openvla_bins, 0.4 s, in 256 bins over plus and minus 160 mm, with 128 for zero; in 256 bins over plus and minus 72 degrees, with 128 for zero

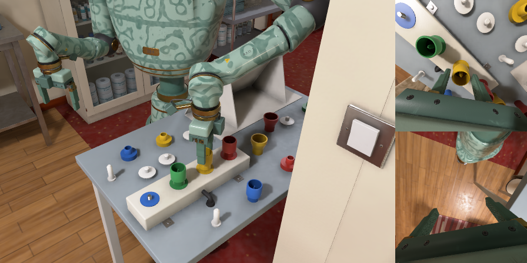R -450 -95 1125, 1 80 60, 94 20 -28, 110. L 20 55 891, 0 80 60, 33 -56 76, 49. Base. Camera 675, -1 -80 -60

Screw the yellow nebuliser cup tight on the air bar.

128 128 128 128 128 128 255 128 128 128 128 128 128 67 128 128 128
